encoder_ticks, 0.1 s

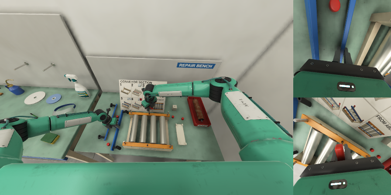R joints 77 17 -106 86 -102 70 -146, 575 -22 1015, 0 0 -100, 63 -78 0, 15. L joints 53 51 -97 94 82 -42 35, 481 243 882, -2 -37 -93, -7 -93 37, 11. Torso joints 886. Base. Camera 134 1 1673, 65 -1 -76, -1 -100 0
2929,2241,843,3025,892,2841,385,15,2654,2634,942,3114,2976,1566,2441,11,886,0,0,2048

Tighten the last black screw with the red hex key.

2919,2245,854,3025,883,2848,557,0,2654,2633,943,3114,2978,1565,2441,0,886,0,0,2048
